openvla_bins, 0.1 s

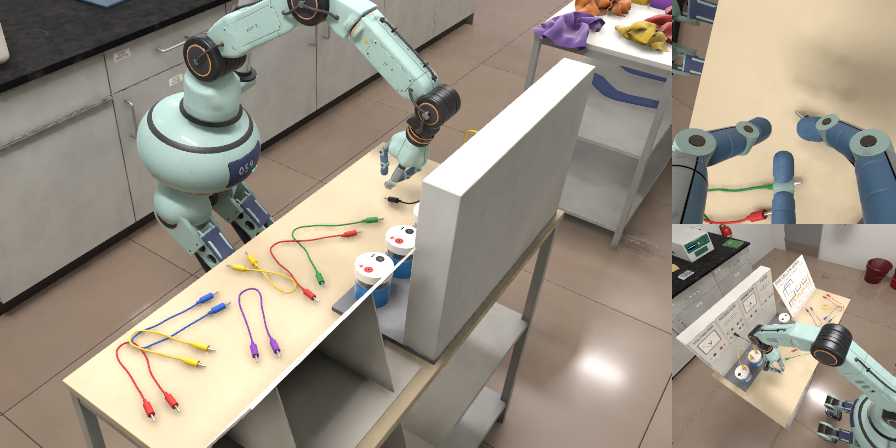R 130 -111 1639, -32 53 79, 64 73 -23, 25, tips 0 -20 147, 18 10 146, -18 10 147. Base. Camera 984, 2 -79 -61

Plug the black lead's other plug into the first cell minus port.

128 132 131 128 128 128 44 128 128 128 128 128 128 128 128 128 128 128 128
